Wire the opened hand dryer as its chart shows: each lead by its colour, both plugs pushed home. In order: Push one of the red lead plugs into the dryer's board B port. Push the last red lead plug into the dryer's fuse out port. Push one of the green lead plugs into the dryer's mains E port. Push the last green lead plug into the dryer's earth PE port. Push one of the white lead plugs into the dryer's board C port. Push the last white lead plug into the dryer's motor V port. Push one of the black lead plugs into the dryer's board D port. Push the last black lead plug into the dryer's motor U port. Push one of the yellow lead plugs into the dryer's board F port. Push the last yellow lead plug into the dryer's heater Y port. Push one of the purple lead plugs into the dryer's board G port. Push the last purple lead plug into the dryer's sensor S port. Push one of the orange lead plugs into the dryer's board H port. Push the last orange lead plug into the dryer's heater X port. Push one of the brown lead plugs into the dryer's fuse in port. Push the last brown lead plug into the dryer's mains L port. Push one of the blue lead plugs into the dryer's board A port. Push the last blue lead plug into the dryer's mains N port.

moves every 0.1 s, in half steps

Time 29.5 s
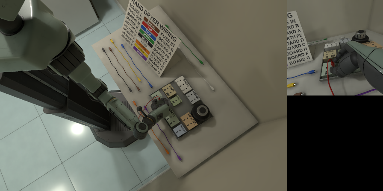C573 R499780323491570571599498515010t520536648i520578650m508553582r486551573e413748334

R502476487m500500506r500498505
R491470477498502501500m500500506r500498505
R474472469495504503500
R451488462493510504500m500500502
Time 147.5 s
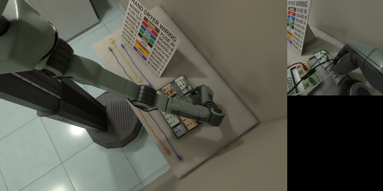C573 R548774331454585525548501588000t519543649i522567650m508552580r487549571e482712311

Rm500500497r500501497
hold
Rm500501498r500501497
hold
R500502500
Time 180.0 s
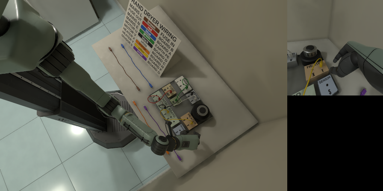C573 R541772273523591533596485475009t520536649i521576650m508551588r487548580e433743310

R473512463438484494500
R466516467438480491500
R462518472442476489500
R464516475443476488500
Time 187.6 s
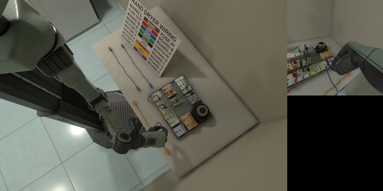C573 R500752278519588543595493471000t520544648i522568650m508554576r487552567e415748321

R567552583510508501500
R551560560510508501500
R533560538508508502500
R519556523504506502500
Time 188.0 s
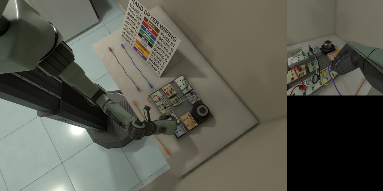C573 R514767296519585549594500465000t520544648i522568650m508554576r487552567e412748327

R507546512
R500538504
R499522503t508531486i506469485
Rt507524490i504476490m500500499
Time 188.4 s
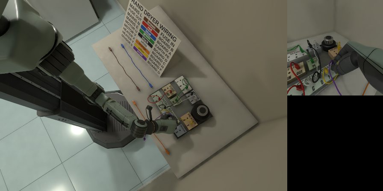C573 R515775298519585550593500464000t520544648i522568650m508554576r487552567e410749329

Rt507517494i503483494r500501499
Rt505515495i502485495
Rr499500500
R500500500t498516495i503482494r500499501
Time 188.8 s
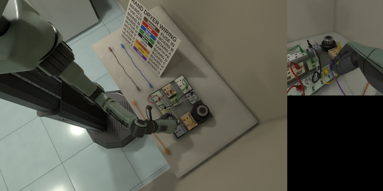C573 R515775298519585549593500464000t524544649i521569651m508554575r487553566e409749329

hold
hold
hold
hold
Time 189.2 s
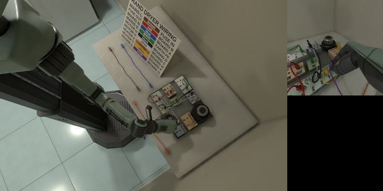C573 R515775298519585549593500464000t520543649i522568651m508554575r486552567e409749329

hold
hold
hold
hold
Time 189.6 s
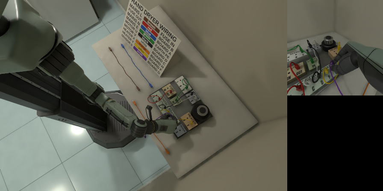C573 R515775298519585549593500464000t520543649i522568651m508554575r486552567e409749329

hold
hold
hold
hold
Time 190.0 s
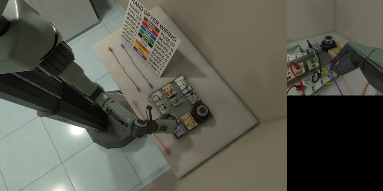C573 R515775298519585549593500464000t520543649i522568651m508554575r486552567e409749329

hold
hold
hold
hold
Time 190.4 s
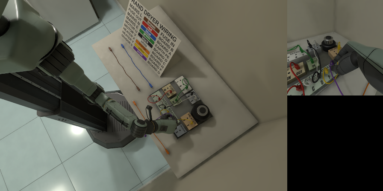C573 R515775298519585549593500464000t520543649i522568651m508554575r486552567e409749329

hold
hold
R498502497499500494500
R495506496494500487500
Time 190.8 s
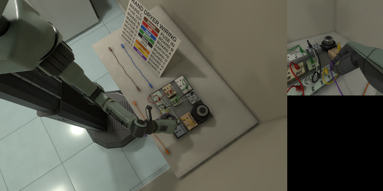C573 R515775297521585549593498464000t520543649i522568651m508554575r486552567e409749330

R493510497492502484500t502518494i503481493m500500501
R496510498t502519494
R499512498498500497500
R502514499t502522492i504477491
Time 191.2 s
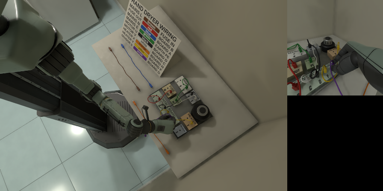C573 R514777297527585546593490464000t520543649i521568651m508554575r486552567e405749333

R501516502t503525490i505474489
R502520503t503528489i506471487
R503500501t503532486i506467484
R501500502i507466484
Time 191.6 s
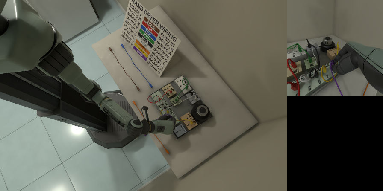C573 R514777296528585546593489464000t520544649i521568651m508554576r486552567e405749332

Rt503532486
hold
hold
R501502502
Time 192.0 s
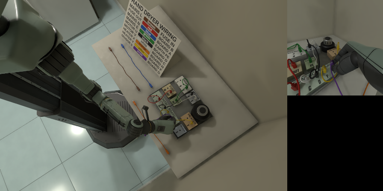C573 R514777296528585546593489464000t519544648i522568651m508554576r486552567e405749332

Rt505534485i507465483
hold
hold
R499496503
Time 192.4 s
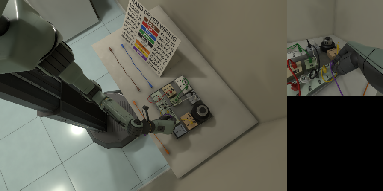C573 R514777296527585546593489464000t519544648i522568651m508554576r486552567e405749332

R499488503
R501490502t504531487i506467485
Rt504524491i505474489m500500499r500501499
Rt503517494i503482493
